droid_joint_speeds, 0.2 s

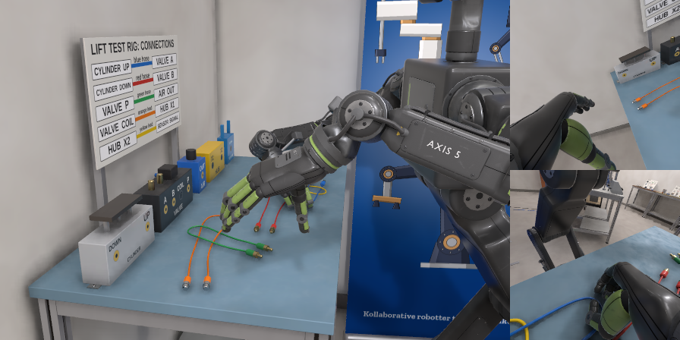R joints 39 52 -52 95 103 -100 -66, 309 -248 -2, -40 -15 -90, -35 93 0, 4, tips 17 33 106, 18 61 108, 7 44 75, -10 40 66, -21 39 59. L joints -4 80 17 124 74 -62 37, 435 348 204, 13 -21 -97, -99 0 -14, 96, tips 15 12 123, 21 -106 124, 4 -106 125, -13 -107 122, -28 -104 102. Torso joints 447. Base. Camera 449 1017 487, 1 -96 -29, -100 -1 0

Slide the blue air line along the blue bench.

[-0.06, 0.01, -0.01, -0.01, -0.03, 0.04, -0.06, 0.95, 0.000, 0.000, 0.000, 0.000, 0.000, 0.000, 0.000, 0.000, 0.000, 0.000, 0.000, 0.000, 0.000, 0.000, 0.000, 0.01, 0.02, -0.02, 0.00, 0.00, 0.02, 0.01, 0.00, 0.000, 0.000, 0.000, 0.000, 0.000, 0.000, 0.000, 0.000, 0.000, 0.000, 0.000, 0.000, 0.000, 0.000, 0.000, 0.000, 0.000, 0.000, 0.00]
